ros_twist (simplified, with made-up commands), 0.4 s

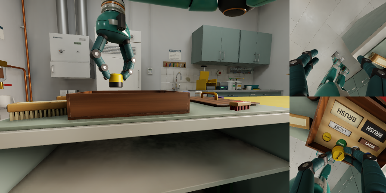R 492 24 976, -1 0 -100, 56 -83 -1, 28, tips 0 -22 145, 12 22 146, -12 23 146. L 384 396 987, 0 0 -100, 69 -73 0, 100, tips 0 59 146, 12 -58 147, -12 -58 147. Base. Camera 182 -13 942, 99 -14 -9, -14 -99 0

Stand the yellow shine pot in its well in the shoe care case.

right_twist: {linear: {x: -0.002, y: 0.115, z: -0.038}, angular: {x: 0.01, y: 0.00, z: 0.55}}
right_gripper: {position: 0.013}
right_thumb: {thumb_x: 0.000, thumb_y: 0.000, thumb_z: 0.000}
right_index: {index_x: 0.000, index_y: 0.000, index_z: 0.000}
right_middle: {middle_x: 0.000, middle_y: 0.000, middle_z: 0.000}
left_twist: {linear: {x: 0.000, y: 0.000, z: 0.000}, angular: {x: 0.00, y: 0.00, z: 0.00}}
left_gripper: {position: 0.100}
left_thumb: {thumb_x: 0.000, thumb_y: 0.000, thumb_z: 0.000}
left_index: {index_x: 0.000, index_y: 0.000, index_z: 0.000}
left_middle: {middle_x: 0.000, middle_y: 0.000, middle_z: 0.000}
cmd_vel: {linear: {x: 0.000, y: 0.000}, angular: {z: 0.000}}
